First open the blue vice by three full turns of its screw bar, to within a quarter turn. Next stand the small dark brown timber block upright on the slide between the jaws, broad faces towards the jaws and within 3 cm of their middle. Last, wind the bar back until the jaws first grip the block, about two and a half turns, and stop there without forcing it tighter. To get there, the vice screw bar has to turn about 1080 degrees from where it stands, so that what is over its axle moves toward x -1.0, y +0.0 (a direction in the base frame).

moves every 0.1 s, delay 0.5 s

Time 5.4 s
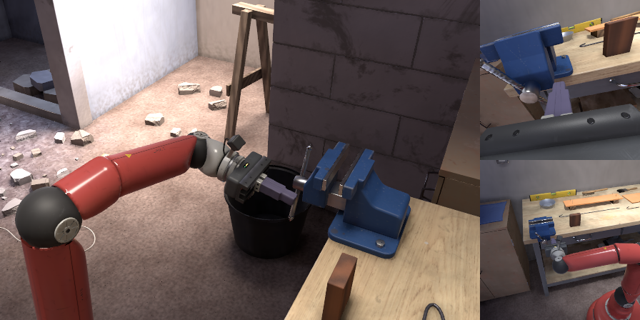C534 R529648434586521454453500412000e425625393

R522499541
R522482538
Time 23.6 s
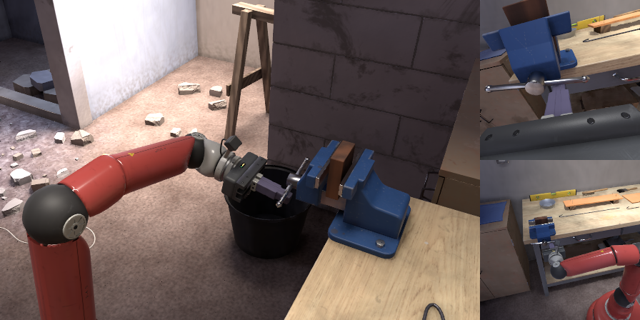C534 R527649438587521455454499411000e426625393

R513542522
R503550504
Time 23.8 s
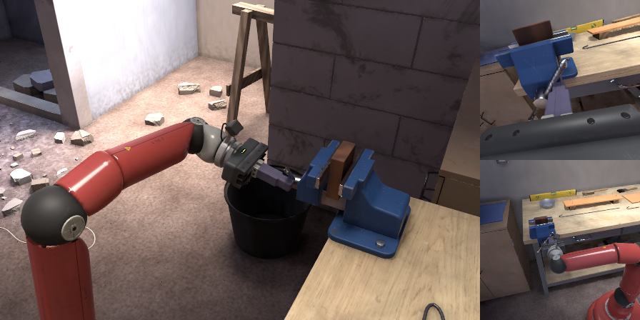C534 R528640439586522454453499412000e427625395

R491546481
R485535467
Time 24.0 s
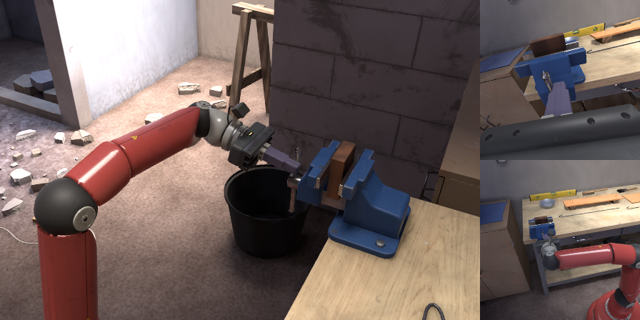C534 R532636445585522453452500412000e431627403

R481516458
R480489457
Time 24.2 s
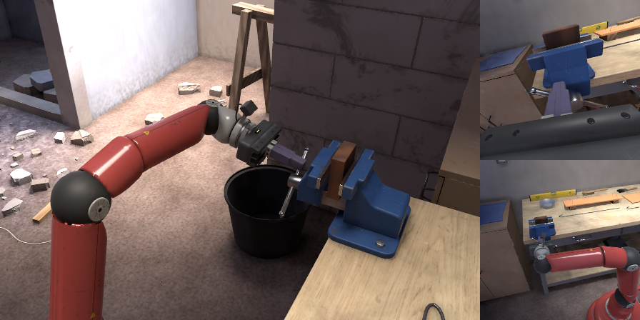C534 R536640451585521452451500413000e434628410

R484468464
R492453476
